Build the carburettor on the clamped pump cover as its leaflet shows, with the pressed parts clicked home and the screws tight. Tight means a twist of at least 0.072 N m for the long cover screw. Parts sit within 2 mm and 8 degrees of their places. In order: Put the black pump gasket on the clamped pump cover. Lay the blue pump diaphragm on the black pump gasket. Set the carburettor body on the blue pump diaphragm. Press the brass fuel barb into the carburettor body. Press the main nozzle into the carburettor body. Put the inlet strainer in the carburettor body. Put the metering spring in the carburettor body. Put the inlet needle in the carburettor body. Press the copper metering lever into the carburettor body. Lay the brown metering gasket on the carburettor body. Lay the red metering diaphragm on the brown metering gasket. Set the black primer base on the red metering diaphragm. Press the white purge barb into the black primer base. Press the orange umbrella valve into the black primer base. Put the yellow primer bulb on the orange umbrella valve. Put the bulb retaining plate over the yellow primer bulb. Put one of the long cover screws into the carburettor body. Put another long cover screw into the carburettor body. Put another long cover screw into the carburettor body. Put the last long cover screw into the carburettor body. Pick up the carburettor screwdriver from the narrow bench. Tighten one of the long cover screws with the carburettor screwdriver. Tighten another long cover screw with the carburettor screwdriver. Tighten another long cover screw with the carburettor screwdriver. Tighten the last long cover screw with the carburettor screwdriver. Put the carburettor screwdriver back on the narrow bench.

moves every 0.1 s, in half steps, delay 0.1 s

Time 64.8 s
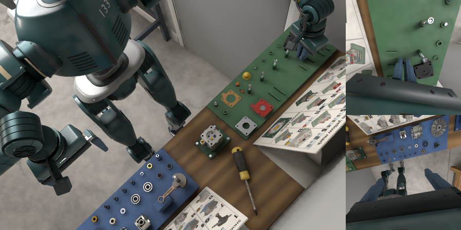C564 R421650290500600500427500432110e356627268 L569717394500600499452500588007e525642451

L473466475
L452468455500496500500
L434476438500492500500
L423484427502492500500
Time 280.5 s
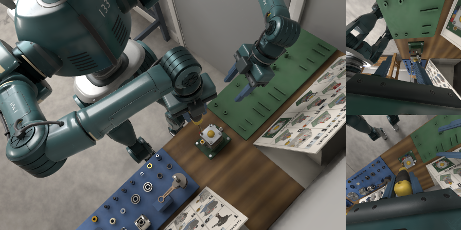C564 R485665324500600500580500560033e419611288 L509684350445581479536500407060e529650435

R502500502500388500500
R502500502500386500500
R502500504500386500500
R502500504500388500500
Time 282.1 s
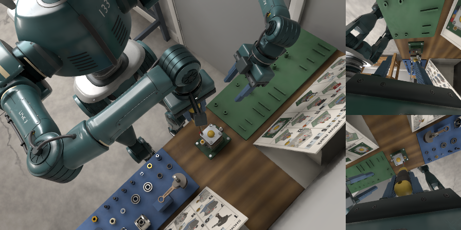C564 R484665325500600499428500431033e421622287 L509685350445581479536500407060e529650435

R498506500500432502500
R500510500500480502500
R502508500500540500500
R502506502500588500500
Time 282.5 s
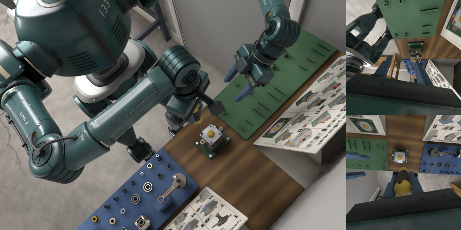C564 R484665325500600499448499415033e421623287 L509684350445581479536500407060e529650435

R502506502502610500500
R504504500500614500500
R504504500500616500500e496486500
R504504498500616500500
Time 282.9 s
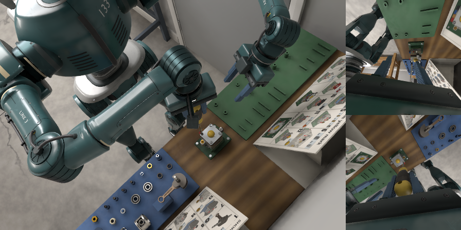C564 R485666325499600499403499475033e421622287 L509685350445581479536500407060e529650435

R504504498500616498500
R502504498500614498500
R502504498500614498500
R502504498500616500500
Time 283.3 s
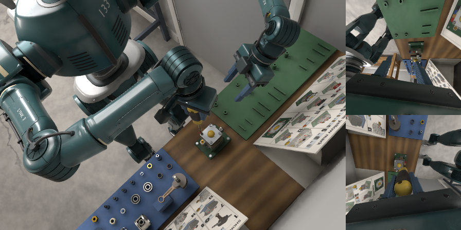C564 R485666325500600500415500553033e421619287 L509684350445581479536500407060e529650435

R502506498500616500500
R502506500500616500500
R502506498500614500500
R500506498500616500500
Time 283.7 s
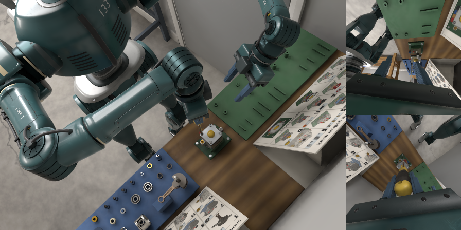C564 R486666324499600500491500600033e420617288 L509684350445581479536500407060e529650435

R500506498500616500500
R498506500500616500500
R498504500500614500500
R498504498500614500500
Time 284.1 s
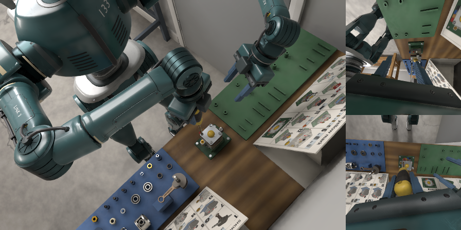C564 R485666324500600500567500574033e420614288 L509684350445581479536500407060e529650435

R498504498500616500500
R496504500500616500500
R496506500500614500500e497478504
R498506500500614500500
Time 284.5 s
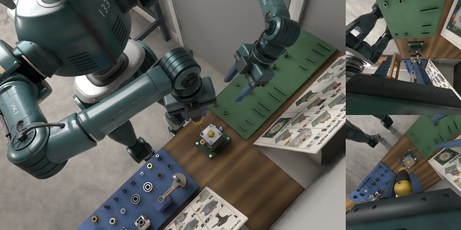C564 R485666324501600500599499512033e419612288 L509684350445581479536500407060e529650435

R498506502500616500500
R498506502500608500500
R498506502500570500500
R498506500502528502500
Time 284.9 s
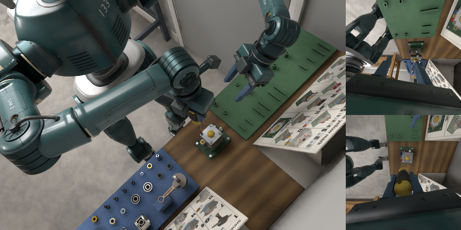C564 R484666324501600499578499438033e418606289 L509685350445581479536500407060e529650435

hold
hold
R500500500
R500496500500494502500
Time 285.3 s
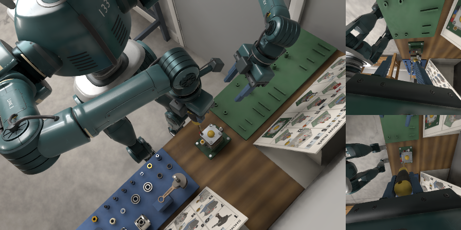C564 R484666324501600500577499436033e418606289 L509685350445581479536500407060e529650435

R500494498500456500500
R500494498500414500500
R502498498500392500500
R506500499500388500500
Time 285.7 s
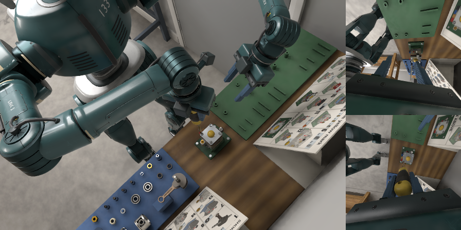C564 R484665324500600500598500482033e418609288 L509684350445581479536500407060e529650435

R504500500500386500500
R502498500500386500500
R502498500500388500500
R502498502500388500500
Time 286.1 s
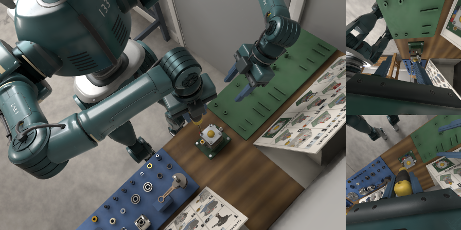C564 R485665324500600500586500551033e419612288 L509684350445581479536500407060e529650435

R502500502500386500500
R500500502500386500500
R500500502500386500500
R502498502500388500500
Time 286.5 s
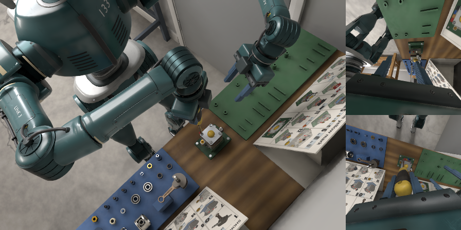C564 R485665324500600500522500598033e420615288 L509685350445581479536500407060e529650435

R500500504500388500500
R500500504500386500500
R500500502500386500500
R500500502500386500500
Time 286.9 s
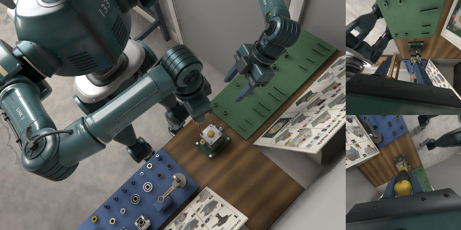C564 R486665325499600500443500582033e421618287 L509685350445581479536500407060e529650435

R500500502500388500500
R498500502500388500500
R496500502500388500500
R496500500500386500500
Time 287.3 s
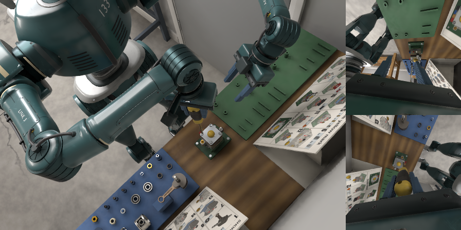C564 R485665325500600499401500515033e421620287 L509685350445581479536500407060e529650435

R498500500500386500500
R498500498500386502500
R498500498500388502500
R498500498500396500500
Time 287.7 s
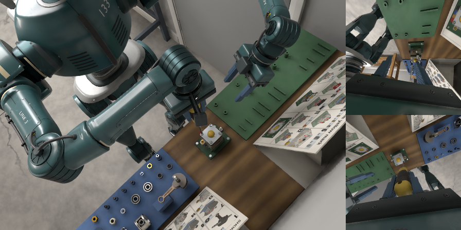C564 R485665325500600500421500438033e421622287 L509685350445581479536500407060e529650435

R498506498500432500500
R500510500500480500500
R502508502500540500500
R502506502500588500500
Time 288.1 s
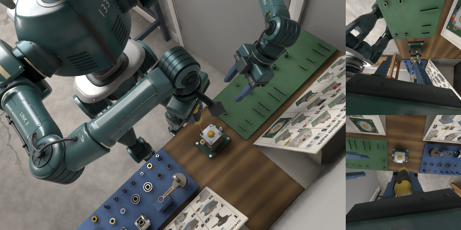C564 R484665325500600500448500415033e421624286 L509684350445581479536500407060e529650435

R502506502500610500500
R502504500500614500500
R502504500500614500500
R504504500500616500500e496484500
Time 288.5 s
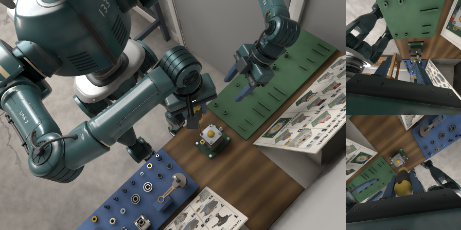C564 R485666325500600500401499485033e421622287 L509685350445581479536500407060e529650435

R504504498500616500500
R502504498500614500500
R502504498500614498500
R502502498498616498500
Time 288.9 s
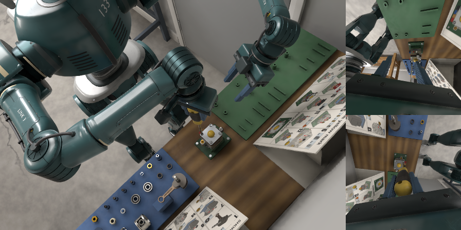C564 R485666325499600500415499553033e421620287 L509685350445581479536500407060e529650435

R502502498498614500500
R501502496500614500500
R500502496500614500500
R500502496498614498500
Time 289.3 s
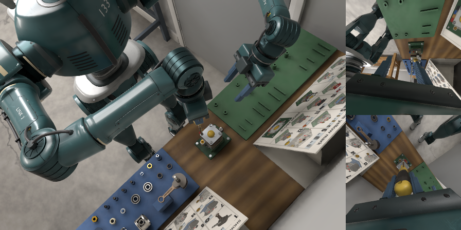C564 R486666324499600501482499598033e421618287 L509685350445581479536500407060e529650435

R500502498498612500500
R500502498498614500500
R500502496500614500500
R500504496500612500500
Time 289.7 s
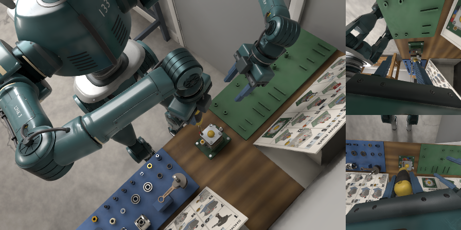C564 R485666324500600501568500574033e420615287 L509684350445581479536500407060e529650435

R500502498498612500500
R500502500498614500500
R498502500498614500500
R498502500498612498500
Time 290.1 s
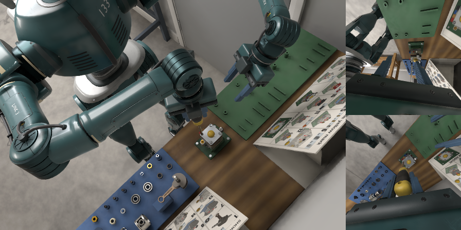C564 R485666323500600501599500511033e419612288 L509684350445581479536500407060e529650435

R498502502498612498500
R500502502500606500500
R502502500500568500500
R502502500500526500500
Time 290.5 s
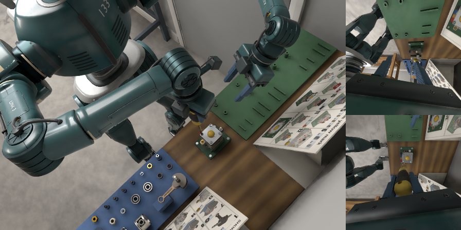C564 R484666324500600500579500439033e418609289 L509684350445581479536500407060e529650435

hold
hold
R502498500
R500494500500492498500
R500492500500454498500
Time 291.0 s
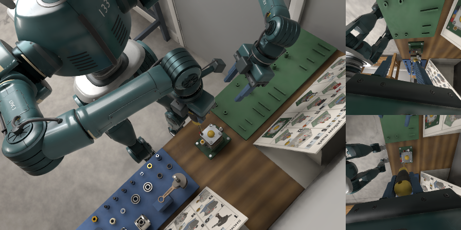C564 R485666324500600500577500436033e419608289 L509685350445581479536500407060e529650435

R502494500500412500500
R502498498500392500500
R502500498500388500500
R502500498500388500500
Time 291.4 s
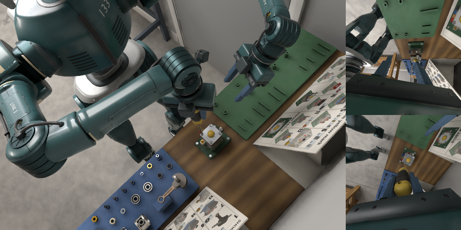C564 R485665324500600500600500492033e419610288 L509685350445581479536500407060e529650435

R502500500500386500500
R502500502500386500500
R502500502500388500500
R500502502500388500500
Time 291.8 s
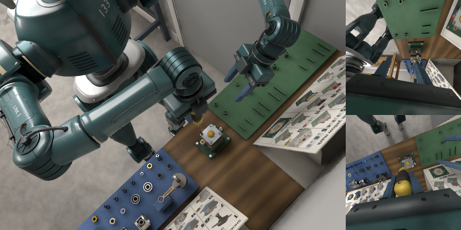C564 R485665324500600500574500567033e419614287 L509684350445581479536500407060e529650435

R500500500500386500500
R500500502500386500500
R500500502500388500500
R500500504500388500500
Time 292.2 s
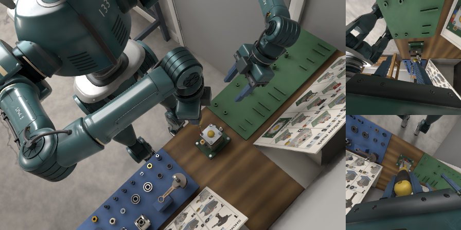C564 R486665324500600500492500600033e420618287 L509685350445581479536500407060e529650435

R500500504500386500500
R500500504500386500500
R500500502500388500500
R500500502500386500500
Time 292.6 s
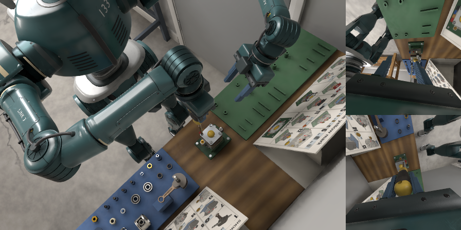C564 R486665325500600500421500562033e421620287 L509685350445581479536500407060e529650435

R500500502500386500500
R498498502500388500500
R498498502500388500500
R498500502500386500500
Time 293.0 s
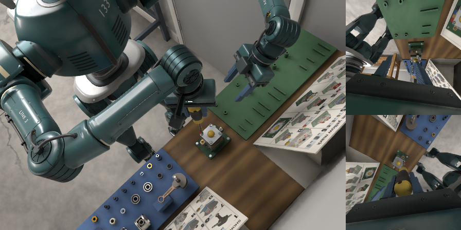C564 R485665325500600500400500495033e421621287 L509685350445581479536500407060e529650435

R498500500500388502500
R498500500500388502500
R498500498500394500500
R498504498500432500500
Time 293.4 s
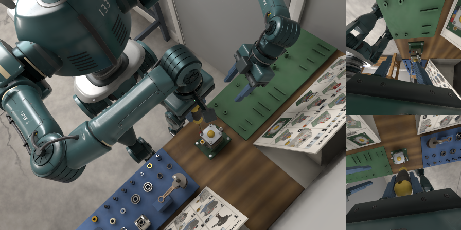C564 R485665325500600500435500424033e422623287 L509685350445581479536500407060e529650435

R498506498500482500500
R500506500500542500500
R502504500500586500500
R502502500500608500500
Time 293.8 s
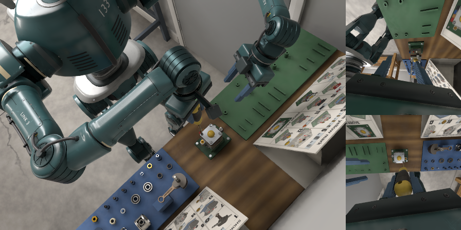C564 R484666325500600499434499425033e421624287 L509684350445581479536500407060e529650435

R502502500500612498500
R502502500500614498500
R502502500500614500500
R502502500500612500500e496484500
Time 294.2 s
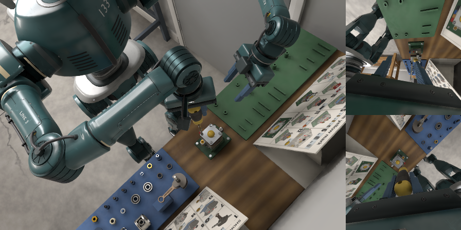C564 R485666325499600500400499506033e421622287 L509685350445581479536500407060e529650435

R502502500500612500500
R502502500500614498500
R502502498500614500500
R502502498500614500500
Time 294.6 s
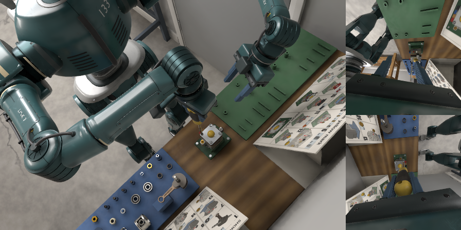C564 R485666325500600500429500570033e421620287 L509684350445581479536500407060e529650435

R502502498500614500500
R500502498500612498500
R500502498500612498500
R500502496500614500500
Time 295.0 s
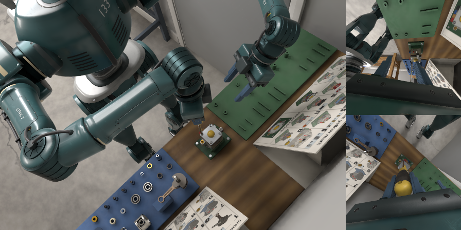C564 R485666324500600500512500599033e420617287 L509684350445581479536500407060e529650435

R500502498500614500500
R498502498500614500500
R498502498500612500500
R498502498500612500500
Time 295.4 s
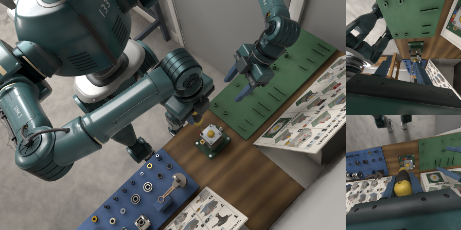C564 R485666324500600500575500566033e420615287 L509684350445581479536500407060e529650435

R498502500500612500500
R498502500500614500500
R498502500500614500500
R498502502500614500500
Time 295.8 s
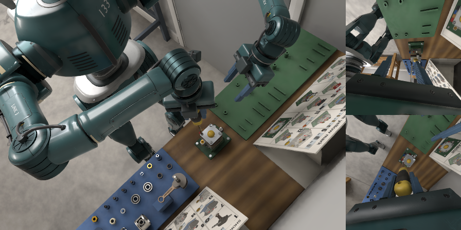C564 R485666324501600500598500481033e419612288 L509684350445581479536500407060e529650435

R498502502500606500500
R500502502500566500500
R500502500500526500500
hold
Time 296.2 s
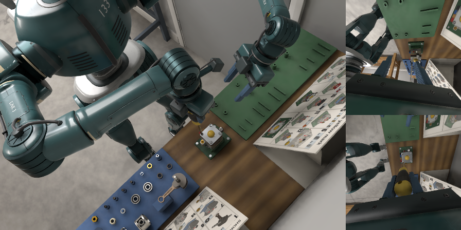C564 R484666324501600500577499436033e418609288 L509684350445581479536500407060e529650435

R500502500
hold
R500498500
R500494500500492500500
R500494500500454500500
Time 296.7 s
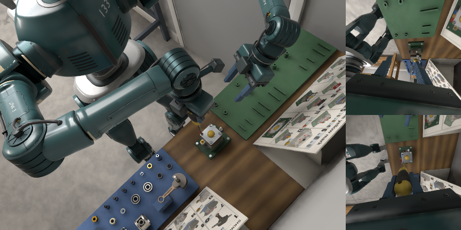C564 R484666324501600500576499436033e418609288 L509685350445581479536500407060e529650435

R502496498500412500500
R504498498500390500500
R506498497500388500500
R504498498500388500500
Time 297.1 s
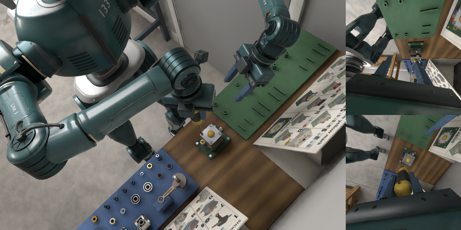C564 R485665324500600500600500492033e419611288 L509684350445581479536500407060e529650435

R502500500500388500500
R502500500500386500500
R502500504500386500500
R502498504500386500500
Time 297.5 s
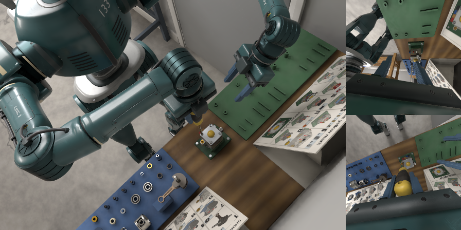C564 R486665324500600501567500574033e420616287 L509685350445581479536500407060e529650435

R502500504500386500500
R500500502500388500500
R500500502500388500500
R500500504500386500500
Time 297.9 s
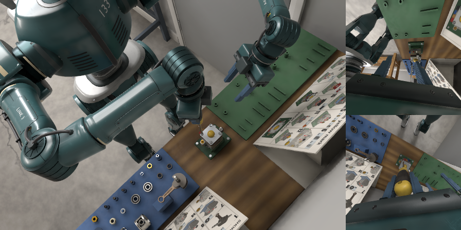C564 R486665324499600500492500600033e421618287 L509685350445581479536500407060e529650435

R500500504500386500500
R500500502500386500500
R498500500500388500500
R498500502500386500500
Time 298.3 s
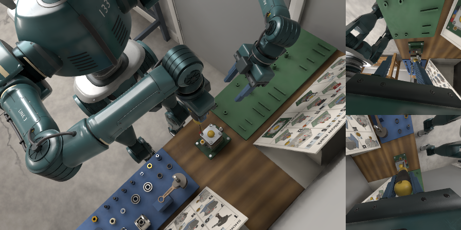C564 R486665325499600500428500569033e421620288 L509685350445581479536500407060e529650435

R498498502500386500500
R498498502500388500500
R496500500500388500500
R496500499500388500500
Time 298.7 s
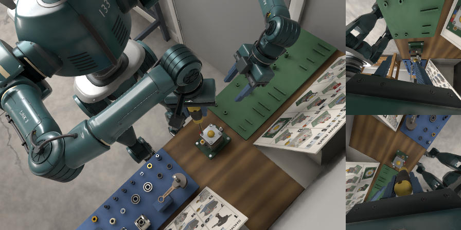C564 R485665325500600499400500495033e422622287 L509685350445581479536500407060e529650435

R498500498500386502500
R498500498500386502500
R498500498500394500500
R498504498500432500500
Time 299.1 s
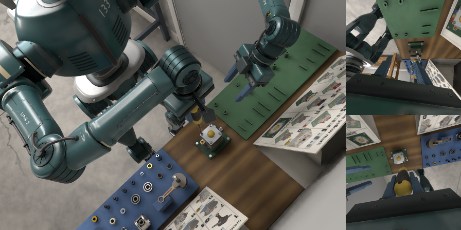C564 R484665325500600500442500418033e421624287 L509685350445581479536500407060e529650435

R500510500500474500500 L500500500
hold
hold
R502506502500532500500
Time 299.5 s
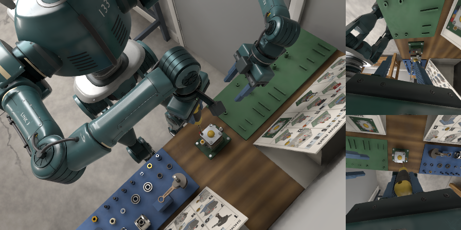C564 R484666325500600499452499412033e421624287 L509684350445581479536500407060e529650435

R502506502500564500500
R502504502500580500500
R502502500500582498500
R502504500500582498500
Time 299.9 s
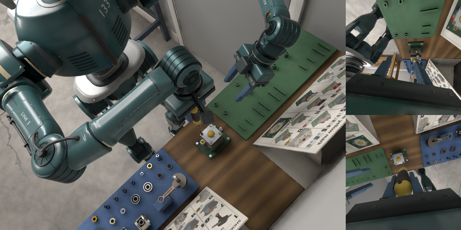C564 R485666325499600499420499441033e422624287 L509685350445581479536500407060e529650435

R504504500502580498500
R504504500502580500500
R504504500500580500500
R502504500500580498500
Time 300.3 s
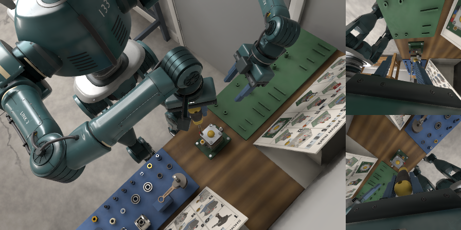C564 R485666325499600500400499501033e422623287 L509685350445581479536500407060e529650435

R502504500500582498500
R502504500500582498500
R502504498500582500500e496490499
R502504498500580498500
